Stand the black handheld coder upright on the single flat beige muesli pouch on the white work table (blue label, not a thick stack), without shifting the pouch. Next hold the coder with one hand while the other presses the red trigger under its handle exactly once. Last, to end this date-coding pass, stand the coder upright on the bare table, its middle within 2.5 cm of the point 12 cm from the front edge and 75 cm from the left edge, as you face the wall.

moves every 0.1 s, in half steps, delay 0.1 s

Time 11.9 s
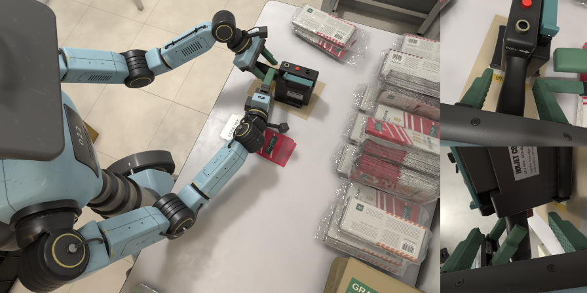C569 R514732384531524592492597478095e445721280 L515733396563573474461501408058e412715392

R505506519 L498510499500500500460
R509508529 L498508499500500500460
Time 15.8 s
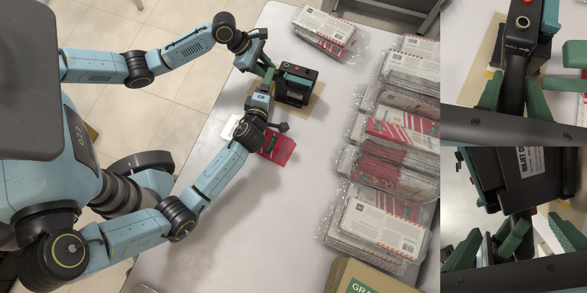C569 R513728381531524592492597477095e445723276 L515735396563574474461501408032e411715392

R497480486
hold
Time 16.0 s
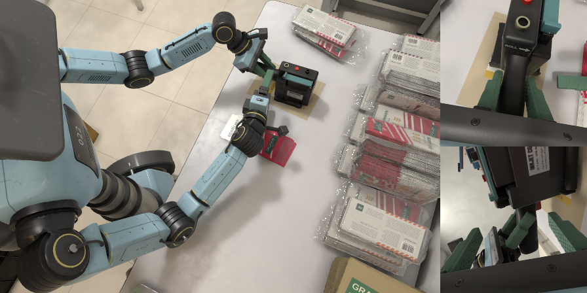C569 R512725379531524592492597477095e445723275 L515735396562574474461501408032e411715392

hold
R500498502
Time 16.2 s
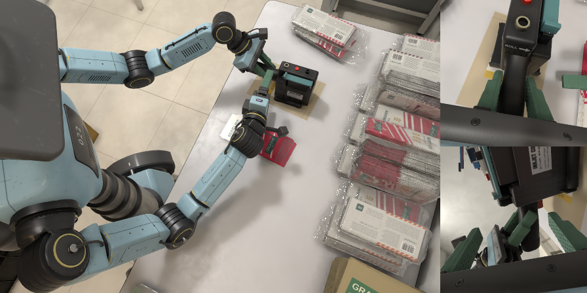C569 R512724378530524592492597477095e444723274 L515735396562574474461501408032e411715392

R500496498
R494482485
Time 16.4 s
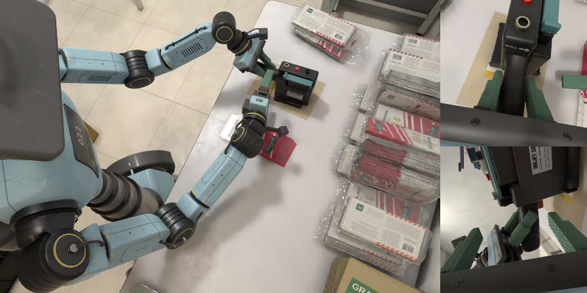C569 R512724378530524592492597478095e445723274 L515735396562574474461501408032e411715392

R490466465
R494448442497500497500
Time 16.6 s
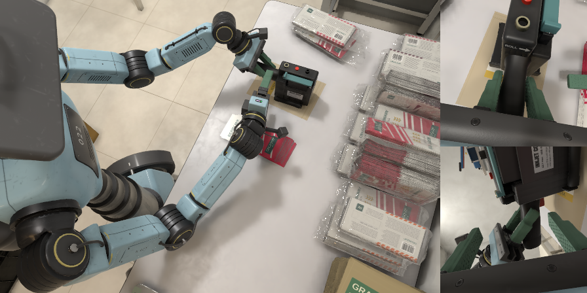C569 R511720375530524592492597478095e444725272 L515735396563574474461501408032e411715392

R502440421494498493500 L500498500
R512442413493496489500 L500488498
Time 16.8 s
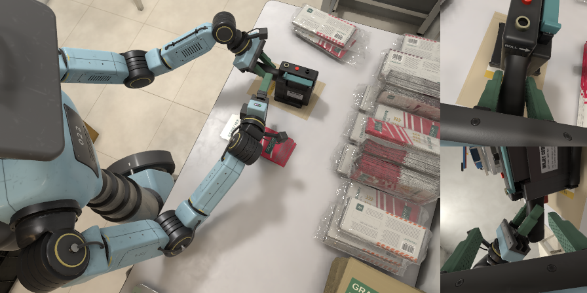C569 R511714367531525592495597475095e445726267 L515735396562574474461501408032e411715392

R522448411490494486500 L497472495
R532452408490494484500 L488456476500506498500
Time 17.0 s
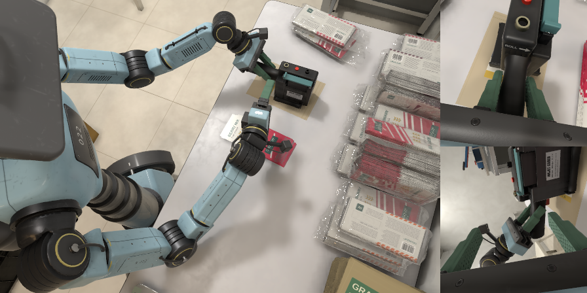C569 R513709357530527592500596472095e448725260 L515733395561575475461501408032e412714392

R537456405490494484500 L476448450497512495500
R537460405488492482500 L462456425497518495500
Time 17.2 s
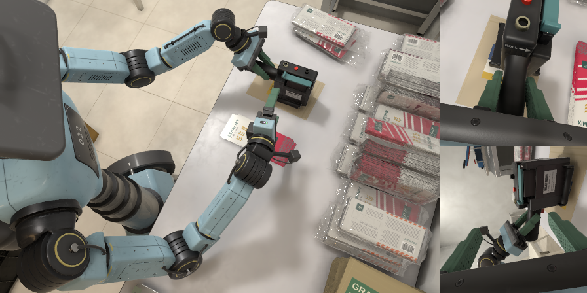C569 R517704347530528591506595469095e452723252 L512728390560575472457501410032e411715391

R535458407488492482500 L452470413497520497500
R535458407488494482500 L448484403497522497500
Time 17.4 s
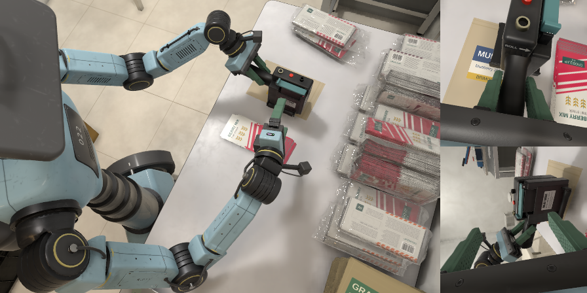C569 R520701340529530591512593465095e454721248 L509725384559575469452501412032e410716390

R536460409490494482500e526470445 L448492401497522497500
R537460407490494482500e522468447 L445496400497524497500
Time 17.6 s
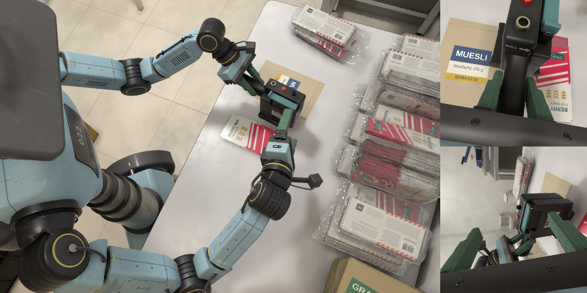C569 R525695327529533590520590461095e459716238 L502725371555575463444501417032e407721386

R538462409488494484500 L446498402495524497500
R538460409488494484500 L446498402495522497500e473524474
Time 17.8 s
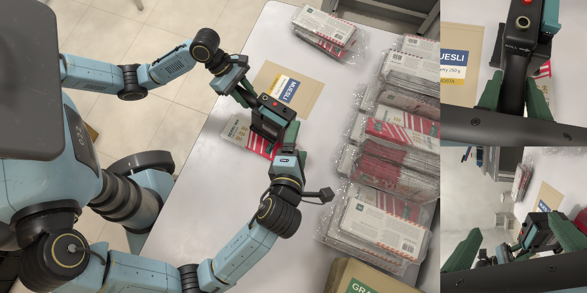C569 R529691317529535589526587458095e461712233 L496725361552575458437500423032e404723383

R536464411488494484500 L446496402495522497500e475522473
R531466423490496486500 L446496402495524497500e477520471
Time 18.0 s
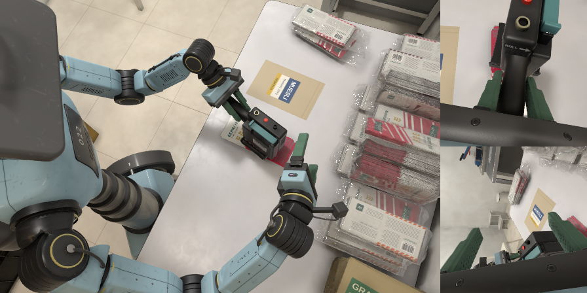C569 R533688310530536588531584455095e463710230 L492725353550574455432500426032e403725381

R524472439491496488500 L446496404495524497500
R518480455494498491500 L444498404495522497500
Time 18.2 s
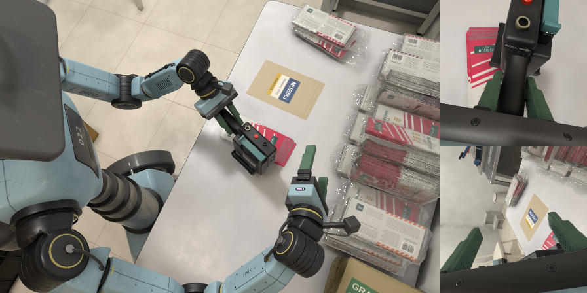C569 R536684302530538588536581453095e464706226 L486725342545574450426500433032e401727378

R513488468497498495500 L444498404496522499500
R506494484 L447500406498522499500
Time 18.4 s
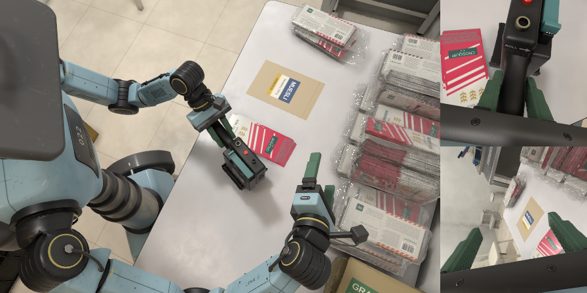C569 R538682297530539587539578452095e466703223 L478725329540574446419500441032e398729373

R503498495500500498500 L450506411497522497500
L456512426495518497500
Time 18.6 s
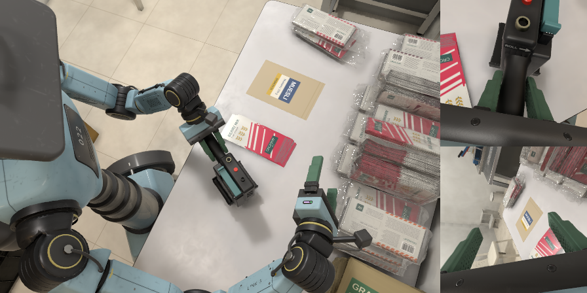C569 R538682296530539587539578452095e466703222 L473726320536574443415500447032e396730369

L463518441496514499500
L476516458496510499500
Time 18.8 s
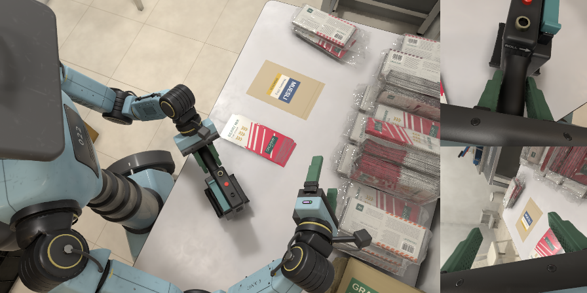C569 R538682296530539587540578452095e466703222 L470728315533574441413500451032e395731367

L485512471496508499500
L490506486
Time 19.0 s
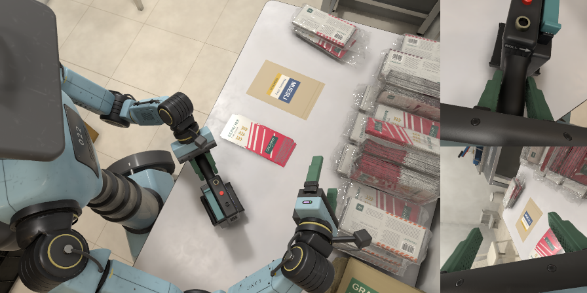C569 R538682296530539587540578452095e466703222 L468730310531574440411500455032e393732365

hold
L500496500495500497500
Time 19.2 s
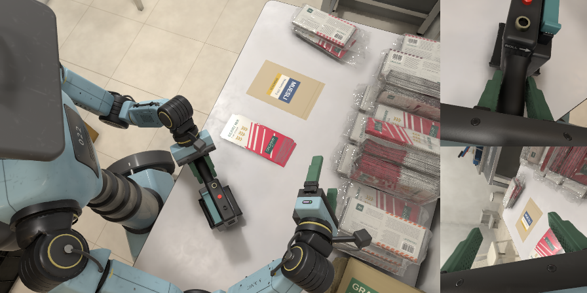C569 R538682296530539587540578452095e466703222 L467731309530574439411500455032e393732365

hold
hold
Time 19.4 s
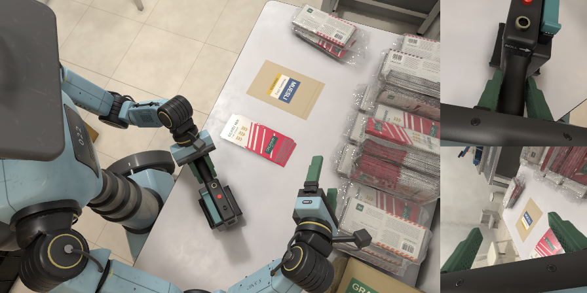C569 R538682296530539587540578452095e466703222 L467731309530573439411500455032e392732365

L500496502496500499500
L500500502
